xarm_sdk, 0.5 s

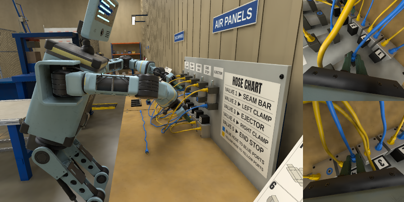R 661 0 59, 64 20 -75, 1 97 26, 14. L 663 213 207, 63 -56 -54, 2 71 -71, 14. Base. Camera 331 -1044 466, 10 96 -26, 99 -11 -3
right.set_servo_cartesian([660.7, -0.1, 58.9, 160.9, 37.9, 167.6])
right.set_gripper_position(111)
left.set_servo_cartesian([663.5, 212.7, 206.7, -127.6, 27.1, -150.8])
left.set_gripper_position(111)
base.move(0.0, 0.0, 0.0)

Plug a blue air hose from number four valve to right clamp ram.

right.set_servo_cartesian([676.1, -0.2, 60.9, 160.8, 38.4, 168.0])
right.set_gripper_position(3)
left.set_servo_cartesian([679.0, 211.9, 206.6, -127.3, 27.3, -150.7])
left.set_gripper_position(3)
base.move(-0.3, 0.0, 0.0)
